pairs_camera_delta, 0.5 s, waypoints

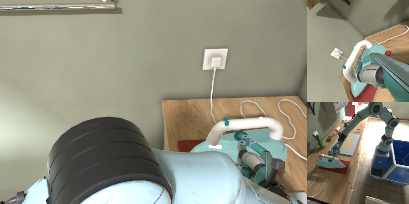R 203 127 794, -67 -28 69, 74 -19 64, 0, tips 39 93 112, 34 127 147, 6 48 76, -12 45 70, -26 44 65. Camera 680, 0 -80 -60

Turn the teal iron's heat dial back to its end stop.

position x=-2 y=-11 z=+21 rotation rx=+0.0 ry=+0.1 rz=+0.1 thumb thumb_x=+1 thumb_y=-1 thumb_z=+0 index index_x=+0 index_y=+5 index_z=-3 middle middle_x=+0 middle_y=+0 middle_z=+0 ring ring_x=+0 ring_y=+0 ring_z=+0 little little_x=+0 little_y=+0 little_z=+0
